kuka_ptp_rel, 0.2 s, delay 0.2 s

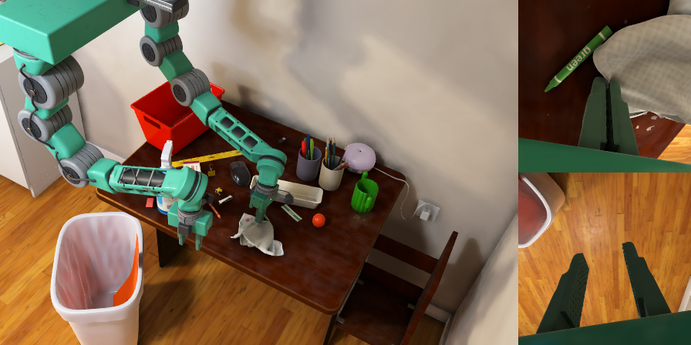R joints -2 -21 47 88 118 149 20, 405 -226 915, 0 -1 -100, 98 18 0, 39. L joints -14 -8 54 38 162 97 -17, 474 68 760, 0 -20 -98, 0 -98 20, 2. Torso joints 421. Base. Camera 966 -1025 2184, -30 64 -70, 87 49 7

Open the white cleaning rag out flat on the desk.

L: GRIP(22.2)
